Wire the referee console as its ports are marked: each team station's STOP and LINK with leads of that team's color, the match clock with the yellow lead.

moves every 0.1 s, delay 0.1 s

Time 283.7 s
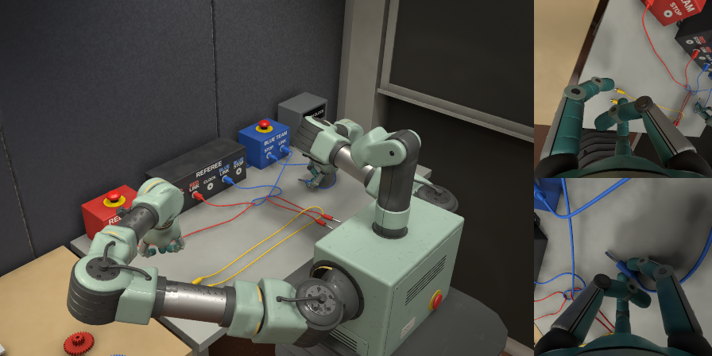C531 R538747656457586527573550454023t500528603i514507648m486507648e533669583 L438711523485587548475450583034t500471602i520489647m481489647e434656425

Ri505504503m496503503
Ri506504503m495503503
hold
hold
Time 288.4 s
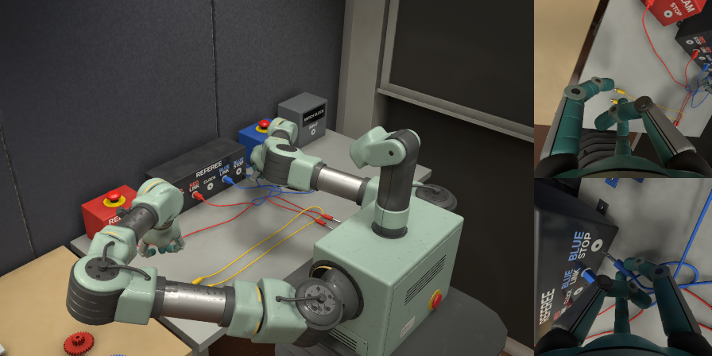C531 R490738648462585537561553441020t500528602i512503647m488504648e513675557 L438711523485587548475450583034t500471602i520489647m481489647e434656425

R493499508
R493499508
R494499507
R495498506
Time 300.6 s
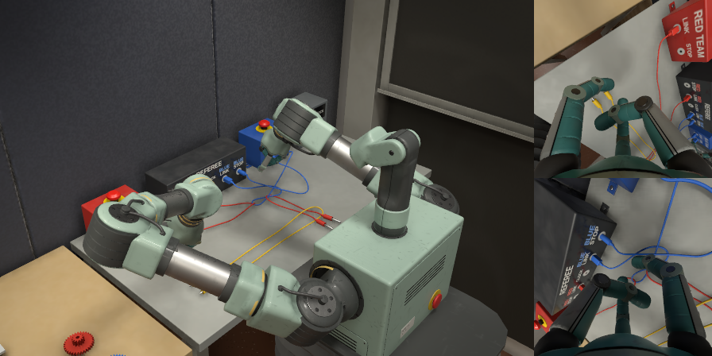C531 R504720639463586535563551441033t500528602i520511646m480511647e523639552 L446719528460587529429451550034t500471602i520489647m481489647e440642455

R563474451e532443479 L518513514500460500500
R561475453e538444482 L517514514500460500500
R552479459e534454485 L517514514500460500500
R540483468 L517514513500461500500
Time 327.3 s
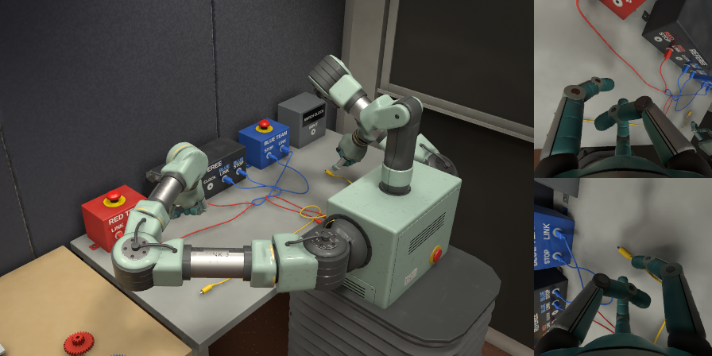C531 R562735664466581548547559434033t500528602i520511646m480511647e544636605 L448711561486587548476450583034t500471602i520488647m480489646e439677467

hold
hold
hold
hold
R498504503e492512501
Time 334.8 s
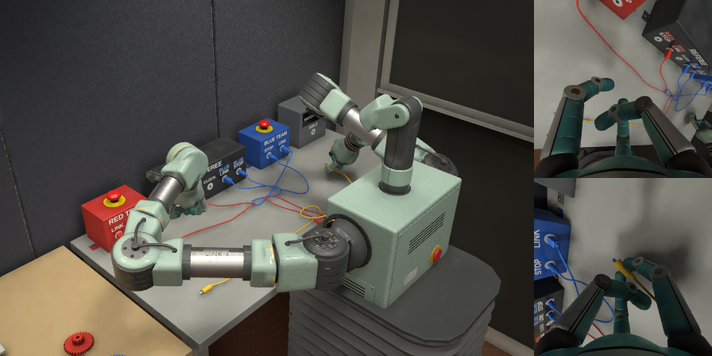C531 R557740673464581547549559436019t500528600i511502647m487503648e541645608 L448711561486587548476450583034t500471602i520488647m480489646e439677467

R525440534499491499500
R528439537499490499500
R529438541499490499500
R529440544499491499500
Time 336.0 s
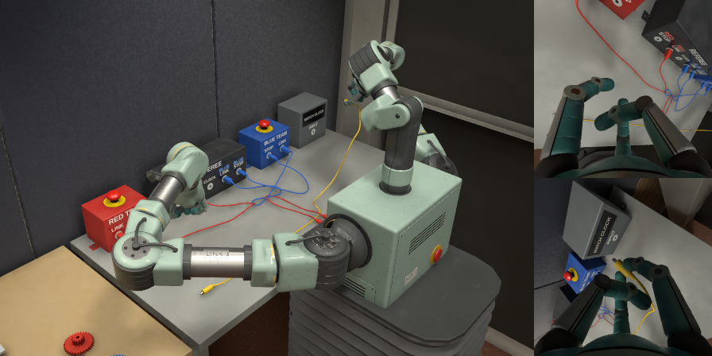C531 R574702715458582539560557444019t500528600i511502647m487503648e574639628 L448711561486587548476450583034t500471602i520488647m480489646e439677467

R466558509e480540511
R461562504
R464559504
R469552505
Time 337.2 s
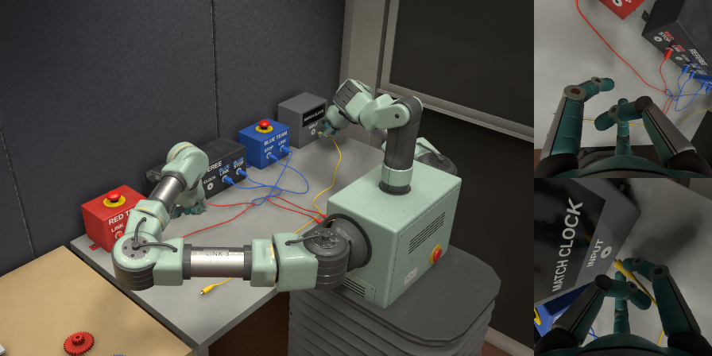C531 R554738723458582540559558444019t500528600i511502646m487503648e565665634 L448711561486587548476450583034t500471602i520488647m480489646e439677467

hold
hold
hold
hold
hold
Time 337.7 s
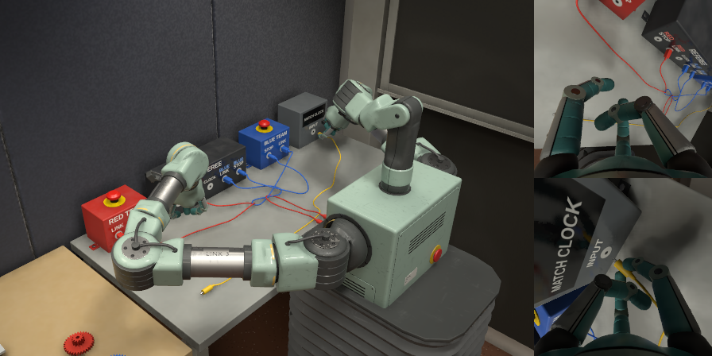C531 R554738723458582540559558444019t500528600i511502646m487503648e565665634 L448711561486587548476450583034t500471602i520488647m480489646e439677467

hold
hold
R498498501499500499500
R496499503498499498500
R494499505498499497500
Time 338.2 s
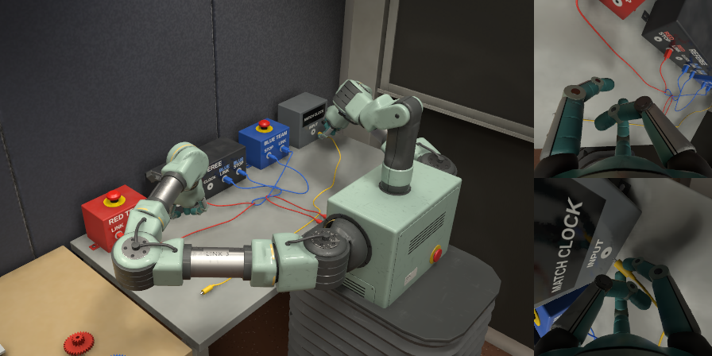C531 R554738723459582539560557444019t500528600i511502646m487503648e565666635 L448711561486587548476450583034t500471602i520488647m480489646e439677467

R494499505498499497500
R495499503
hold
R499498500
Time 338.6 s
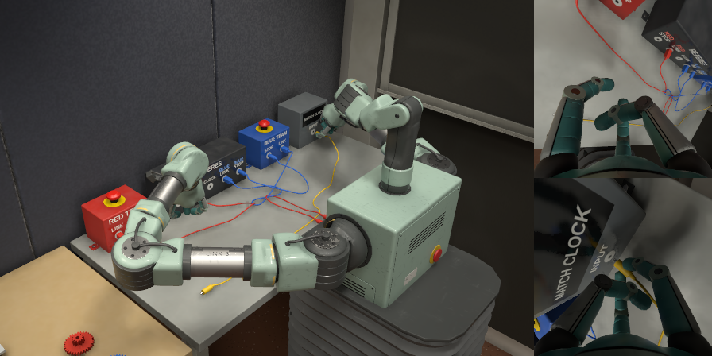C531 R552739725460584537562554443019t500528600i511502646m487503648e566669635 L448711561486587548476450583034t500471602i520488647m480489646e439677467

R499498501
R497498502
R496498503
R495498504
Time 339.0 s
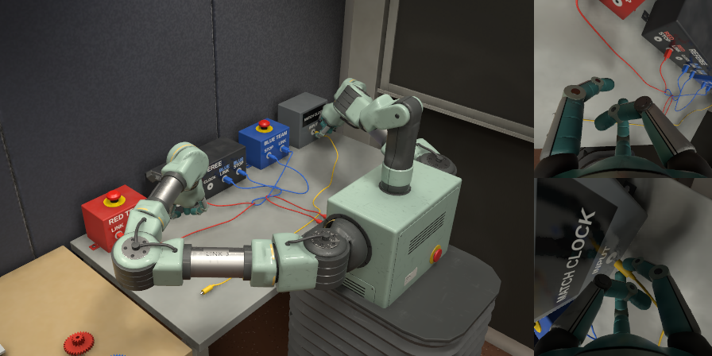C531 R551738725460584537562554443019t500528600i511502646m487503648e566670636 L448711561486587548476450583034t500471602i520488647m480489646e439677467

R495498504
R495497504
R495497503
hold
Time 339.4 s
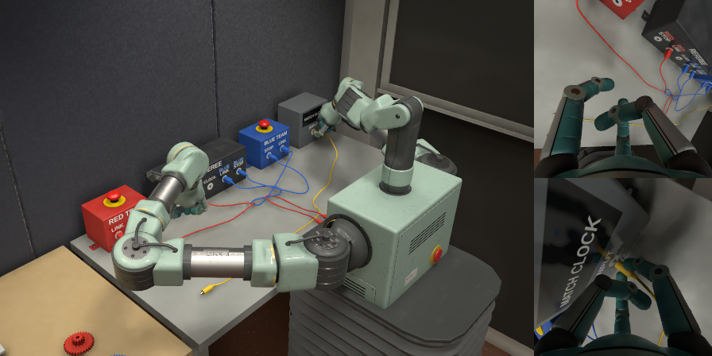C531 R550738727461584537562554443019t500528600i511502647m488506648e567672637 L448711561486587548476450583034t500471602i520488647m480489646e439677467

hold
hold
hold
hold
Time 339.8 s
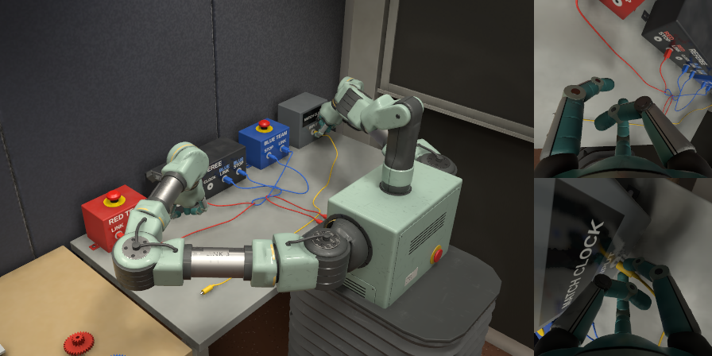C531 R550738727461584537562554443019t500528600i511503646m488507648e568672637 L448711561486587548476450583034t500471602i520488647m480489646e439677467

hold
hold
hold
hold
hold
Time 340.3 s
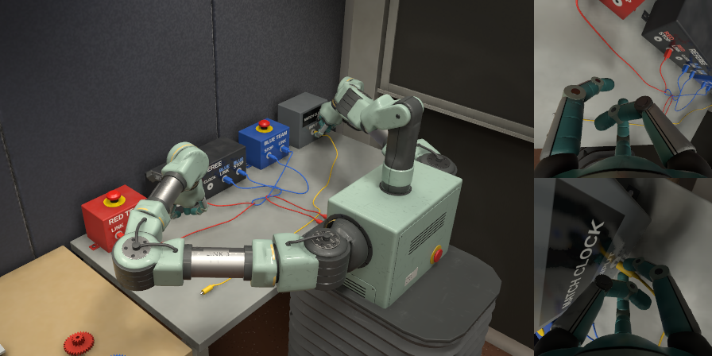C531 R550738727461584537562554443019t500528600i511503646m488507648e567672637 L448711561486587548476450583034t500471602i520488647m480489646e439677467

hold
Ri485496491m512492492
Rt500500501i483495490m514491491
Ri484496491
Rt500501502i486497493m516493492
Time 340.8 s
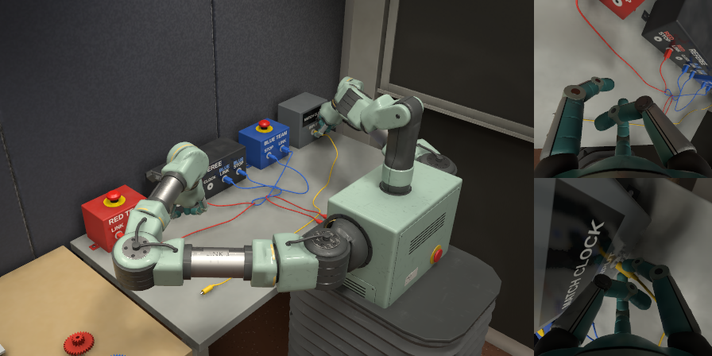C531 R550738727461584537562554443019t500528601i509501645m487506648e567672637 L448711561486587548476450583034t500471602i520488647m480489646e439677467

hold
hold
Rt500499499m516492492
hold
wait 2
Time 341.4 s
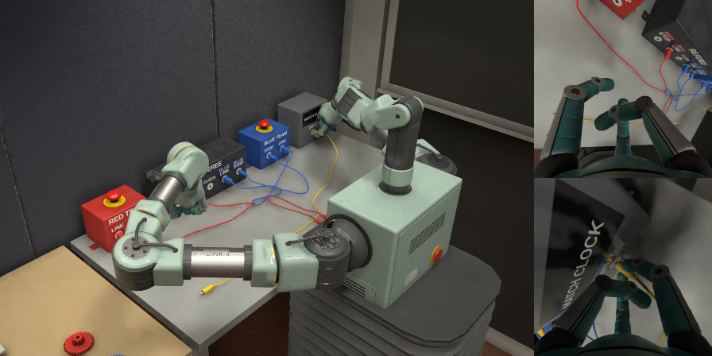C531 R550738727461584537562554443019t500528601i509501645m487507648e567672637 L448711561486587548476450583034t500471602i520488647m480489646e439677467

hold
R496498500
R495498501
hold
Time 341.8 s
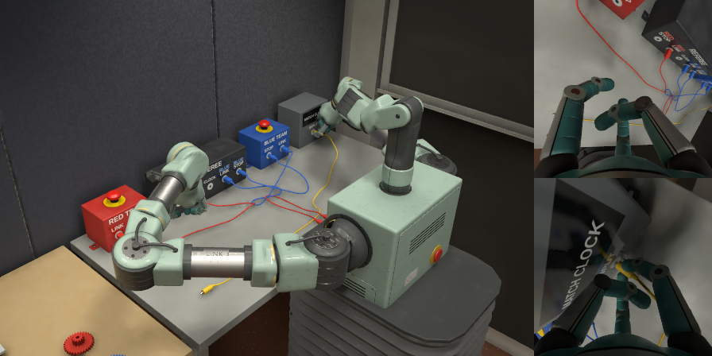C531 R550738727461584537562554443019t500528601i509501645m487507648e568672637 L448711561486587548476450583034t500471602i520488647m480489646e439677467

hold
hold
hold
hold
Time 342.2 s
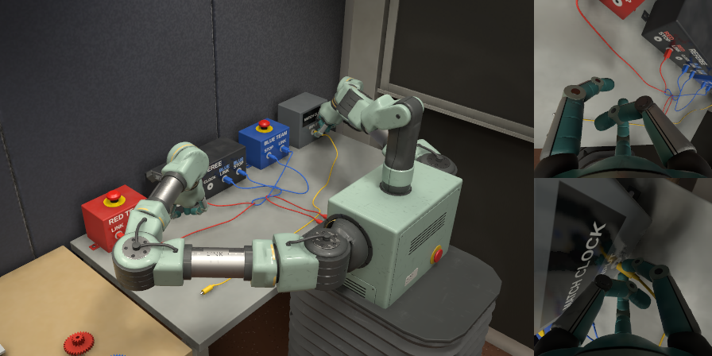C531 R550738727461584537562554443019t500527601i510501645m487508648e568673637 L448711561486587548476450583034t500471602i520488647m480489646e439677467

hold
hold
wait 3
Rt500501501i500502498m501499498
Ri508504499m491505500
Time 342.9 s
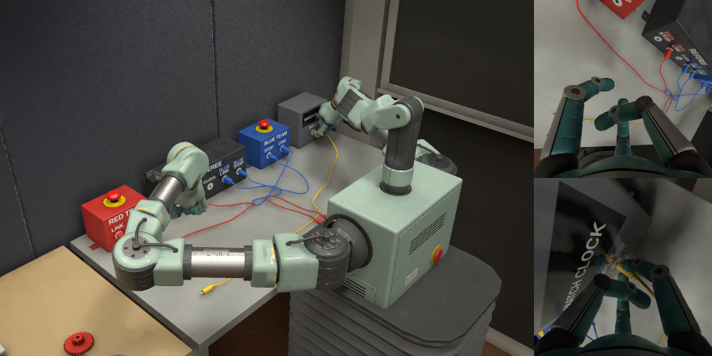C531 R550738727461584537562554443019t500528602i510502645m487508648e568673637 L448711561486587548476450583034t500471602i520488647m480489646e439677467

Ri508504499m492505499
Rt500500499i508504499m491505500
Rt500499498i510507501m497502500
Ri505506502m500499500
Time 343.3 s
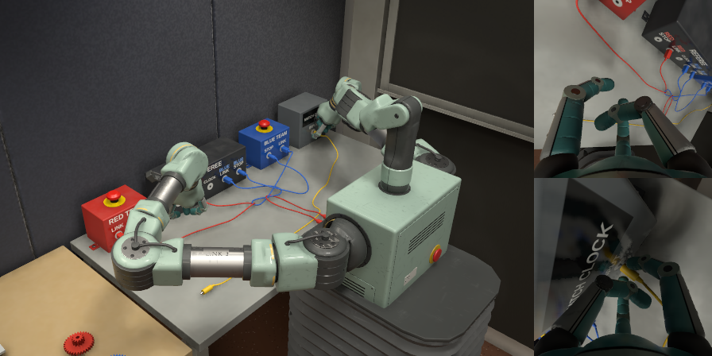C531 R548738728460584537562554443033t500528601i519507643m479513648e568673637 L448711561486587548476450583034t500471602i520488647m480489646e439677467

R501498498i502504502
Ri499502502
Rt500500501i498501501m501500499
Rt500501501
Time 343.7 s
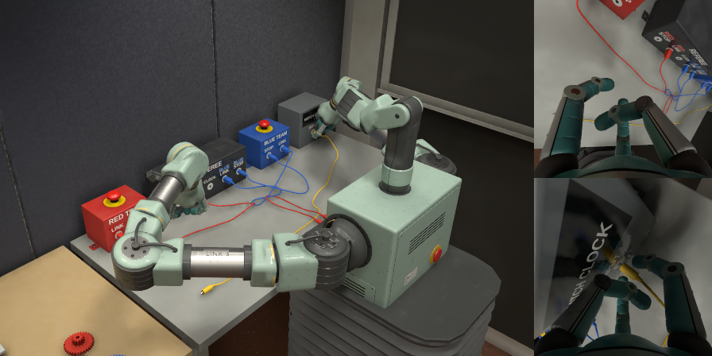C531 R549738728460584537562554443033t500528600i521511646m480511647e568673637 L448711561486587548476450583034t500471602i520488647m480489646e439677467

Rt500501502
hold
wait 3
R500497497
hold
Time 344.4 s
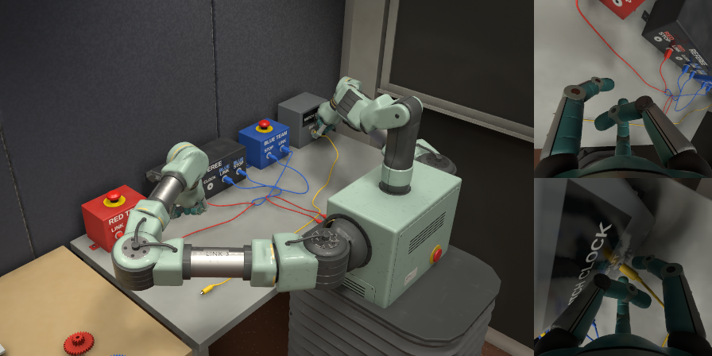C531 R549738728460584537562554443033t500529602i520512646m481512647e568673637 L448711561486587548476450583034t500471602i520488647m480489646e439677467

hold
hold
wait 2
R504499496499500500500
R507500493498500499500
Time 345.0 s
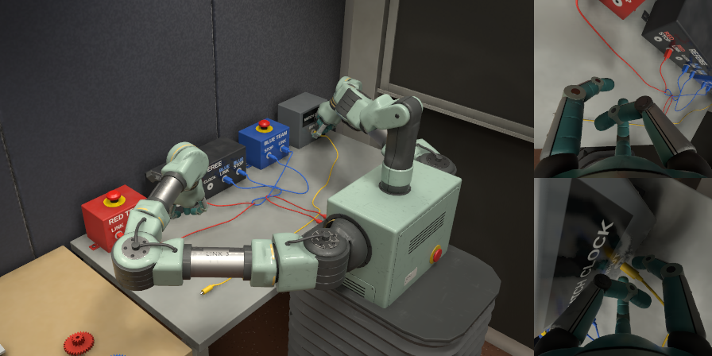C531 R548738727460584537562554443034t500529602i520512646m481512647e567672637 L448711561486587548476450583034t500471602i520488647m480489646e439677467

R509501491498500498500
R510501490498500498500
R510501490498500498500
R510500490498501498500
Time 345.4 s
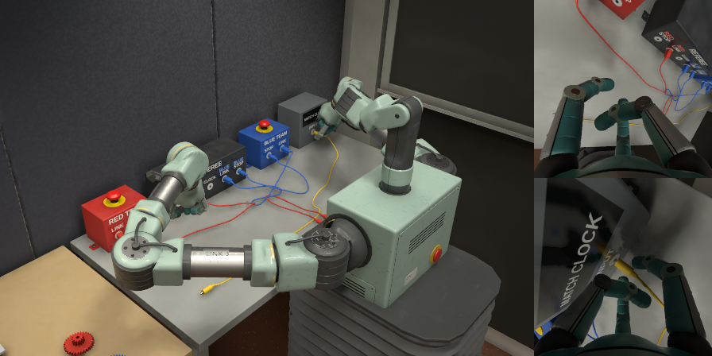C531 R551739725462585535563552442033t500529602i520512646m481512647e566671636 L448711561486587548476450583034t500471602i520488647m480489646e439677467

hold
R505499495
hold
hold
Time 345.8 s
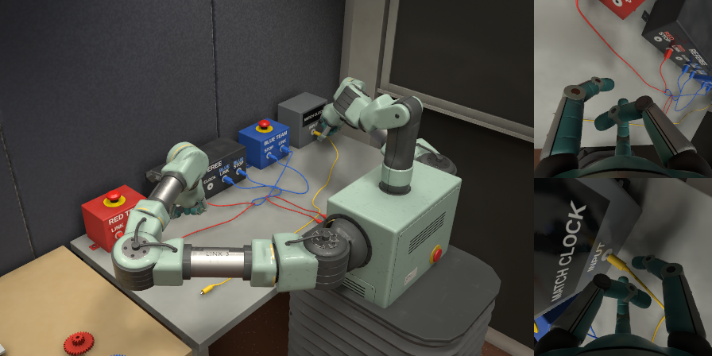C531 R553739723463587534563550441034t500529602i520512646m481512647e565670635 L448711561486587548476450583034t500471602i520488647m480489646e439677467

hold
hold
Ri492495501m508495500
Ri488493497m513492496
Ri487492496m513492495
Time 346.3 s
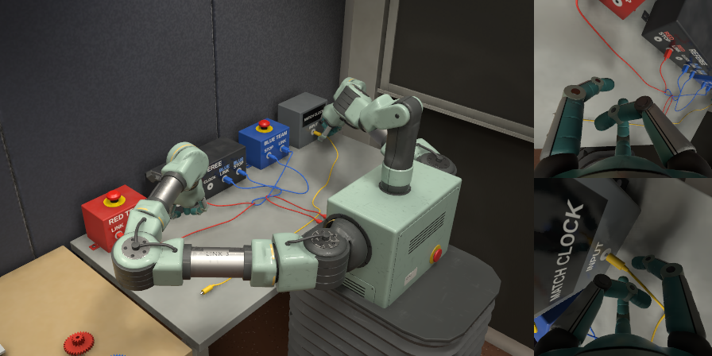C531 R553739723463587534563550441029t500529602i517510647m484510647e565670635 L448711561486587548476450583034t500471602i520488647m480489646e439677467

Ri486492493m514492493
Ri488493494m511494494
Ri487493493m512493494
Ri486494492m513494493
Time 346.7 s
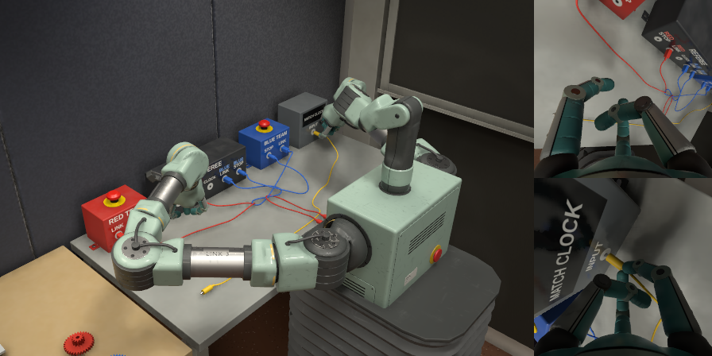C531 R553739723464587534563550441013t500528603i507503643m493503643e565670635 L448711561486587548476450583034t500471602i520488647m480489646e439677467

hold
hold
Rt500500498
hold
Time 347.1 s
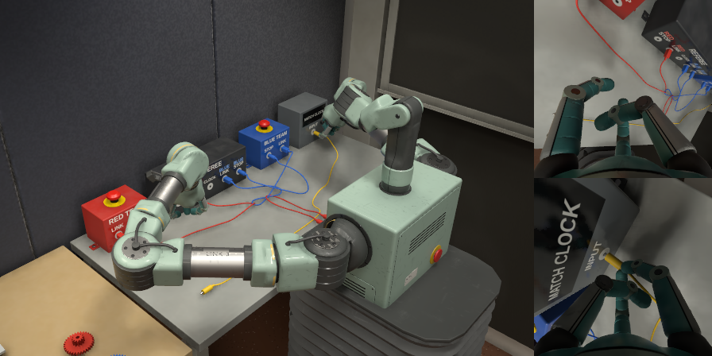C531 R554739723464587534563550441012t500529602i507501643m493502644e565670635 L448711561486587548476450583034t500471602i520488647m480489646e439677467

hold
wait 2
R497497501
R496496502
R495496503
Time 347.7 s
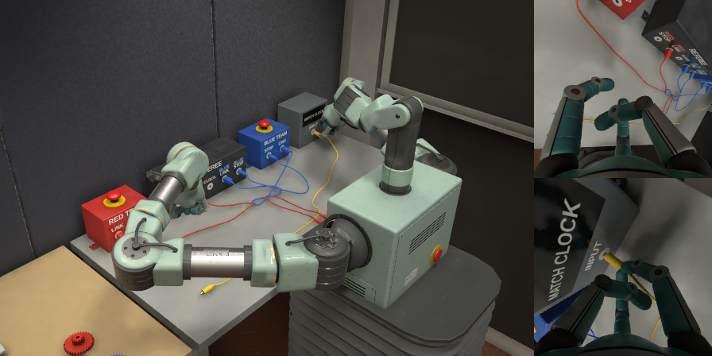C531 R554739723464587534563550441013t500529600i507502643m493502644e566670636 L448711561486587548476450583034t500471602i520488647m480489646e439677467

R493495503
R493495504
R492495505
R492495505
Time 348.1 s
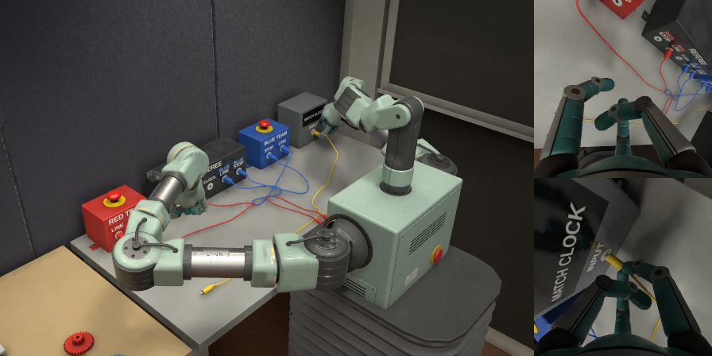C531 R553739724464587534564549440014t500528601i507504644m493505644e566671636 L448711561486587548476450583034t500471602i520488647m480489646e439677467

R491495505
R491495506t500499500m513490491
R491495506i487490490
R492496505t500500501
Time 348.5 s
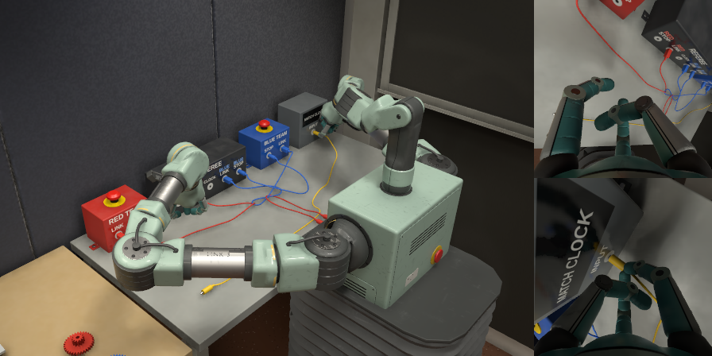C531 R552738725464587534564549440015t500528600i507506645m493507645e567672637 L448711561486587548476450583034t500471602i520488647m480489646e439677467

R492495505i487491490m513490491
R492495505t500501501
R491494505
hold
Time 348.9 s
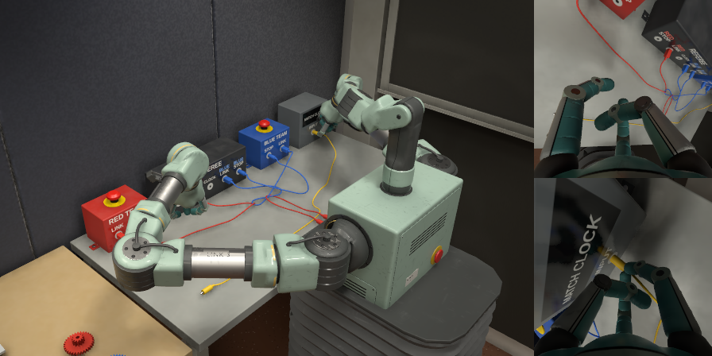C531 R551737726465587533564549440018t500529602i507507645m492510645e568672637 L448711561486586548476450583034t500471602i520488647m480489646e439677467

hold
hold
R493497503
hold
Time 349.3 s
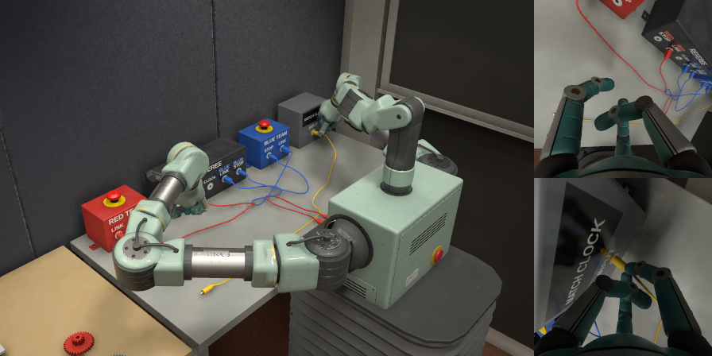C531 R551737726465588533564548440019t500529602i507508645m492511646e568673637 L448711561486587548476450583034t500471602i520488647m480489646e439677467

hold
R494498501502500502500
R495500499502499503500
R496501498503499503500
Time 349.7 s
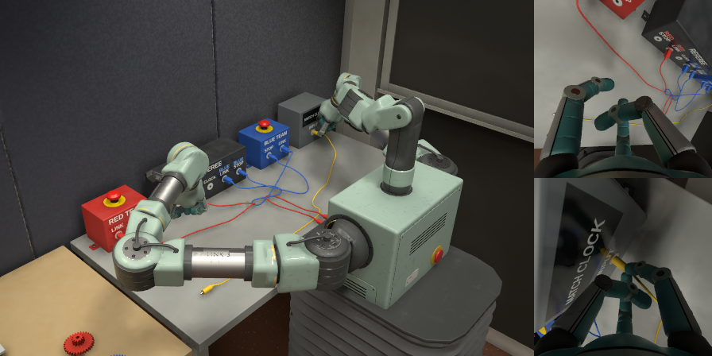C531 R551737726465587534563549440019t500529602i507507645m492511646e568672637 L448711561486587548476450583034t500471602i520488647m480489646e439677467

R496502497
hold
hold
R494499500501500502500
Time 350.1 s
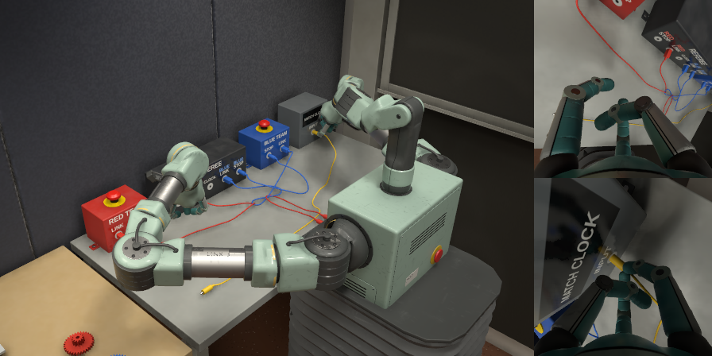C531 R552737725463586535563550441016t500529602i507504644m492507645e566671636 L448711561486587548476450583034t500471602i520488647m480489646e439677467

hold
hold
hold
Rt500499500i508504499m492504499
Rt500499501
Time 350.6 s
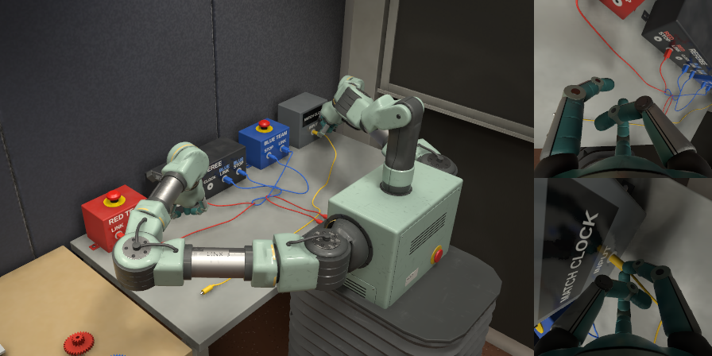C531 R552738725463586535563551441016t500529602i508503644m492507645e566671636 L448711561486587548476450583034t500471602i520488647m480489646e439677467

Ri508504499
Ri508503498m491506500
Ri508504498m494504501
Rt500500498i509505499m496503501
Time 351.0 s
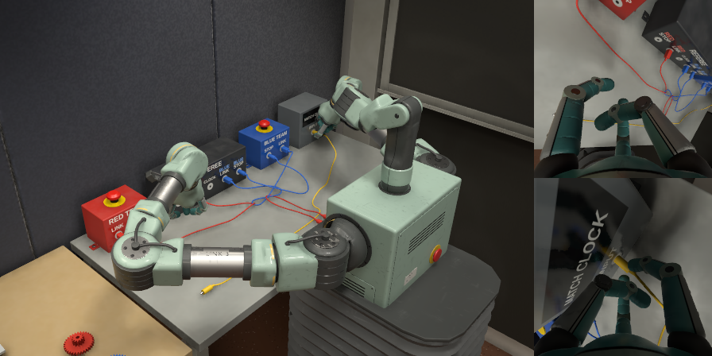C531 R549738726462586535563552442029t500528603i517508642m483512644e566671636 L448711561486587548476450583034t500471602i520488647m480489646e439677467

Rt500500497i504503503m499500502
Rt500500498i498500503m500499502
Ri495498503m500498502
Ri497499503
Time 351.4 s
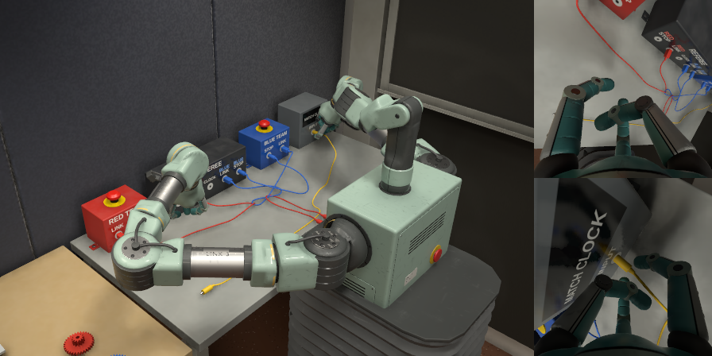C531 R550737725462586535562552442035t500528600i522512644m481513646e566671636 L448711561486587548476450583034t500471602i520488647m480489646e439677467

Rt500500501
Rt500500502
hold
hold
Re504500502
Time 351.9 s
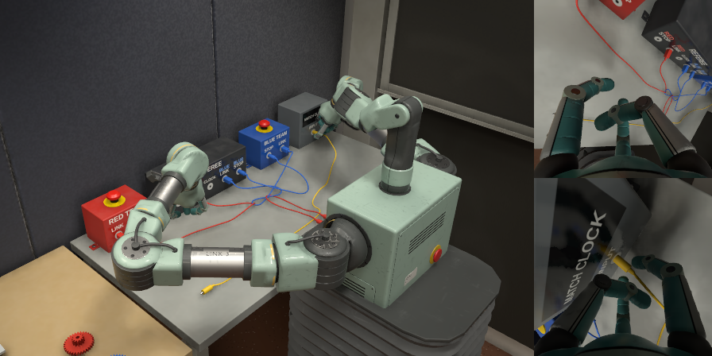C531 R550738725462586535562552442033t500528602i520511646m481512647e566671636 L448711561486587548476450583034t500471602i520488647m480489646e439677467

Re507496503
Re510492503
Re512491504
Re513491504
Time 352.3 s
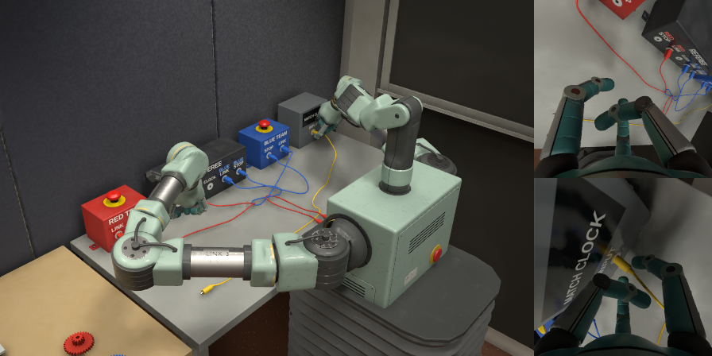C531 R550738725462585535562552442033t500528602i520511646m481512647e568668636 L448711561486587548476450583034t500471602i520488647m480489646e439677467

R502494497 L507500501500499500500
R503487496 L517503505499498499500
R505478492 L534507511497495499500
R507469487 L550511517496493498500
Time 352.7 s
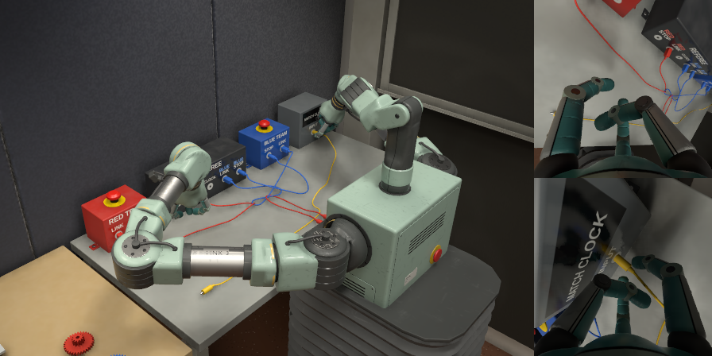C531 R551735725462585535562552442033t500528602i520511646m481512647e570663636 L452712563486587547474451583034t500471602i520488647m480489646e439676470

R505466478 L563514521495491497500
R502467466 L570515523495491497500
R497471452e481446469 L572516523495490497500
R493475440e479444462 L572516523495490497500
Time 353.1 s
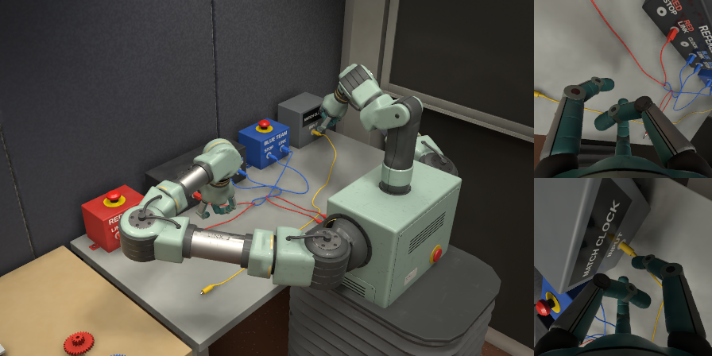C531 R551726717462585536562552442033t500528602i520511646m481512647e567649630 L471717570484590541465456583034t500471602i520488647m480489646e441670488

R490478433e478445457 L572517523494490497500
R489480429499500499500e478450454 L572517523494490496500
R489481428e479455452 L572517524494490496500
R489482428e480459450 L572517524495490496500
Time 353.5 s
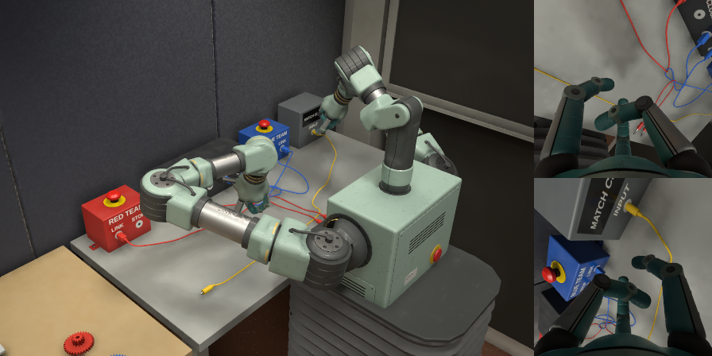C531 R548720697462585536562552441033t500528602i520511646m481512647e561632616 L493722577483593533455463581034t500471602i520488647m480489646e449663513

R489482428e481464449 L572517524495490497500
R488482428499500499500e482467447 L572517523495490497500
R488481428 L572516523494490497500
R489481429499500498500 L572516523495490496500
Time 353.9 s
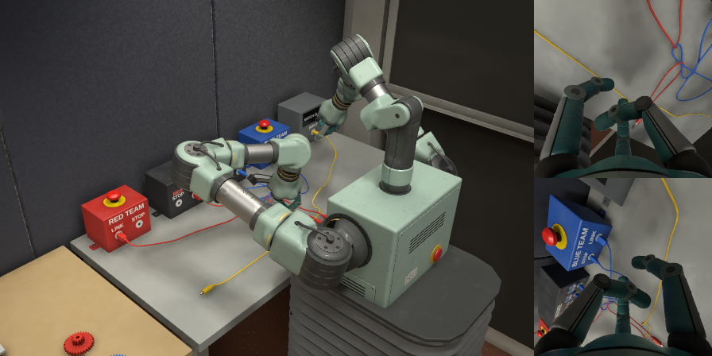C531 R545714676463586536562552441033t500528602i520511646m481512647e556620600 L515728584483595526445469578034t500471602i520488647m480489646e465659535

R490483435 L572517523495490496500
R492486445e482489452 L571517523495490496500
R494490461e486495466 L565515521495491497500
L555512518496492497500
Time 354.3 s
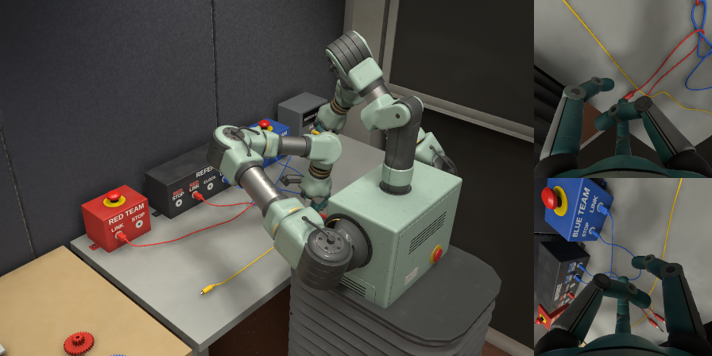C531 R542710658464586535563551441033t500528602i520511646m481512647e551614583 L536733592484597518436476573034t500471602i520488647m480489646e485660551

R498497489 L539509512
hold
hold
L503499499
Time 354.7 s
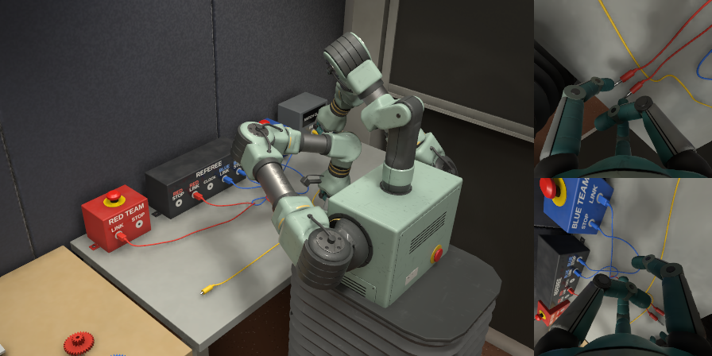C531 R541710656464586535563550441033t500528602i520511646m481512647e550614581 L546736595485598515432479571034t500471602i520488647m480489646e494661556

R500498498
L501498499500500500500
hold
hold
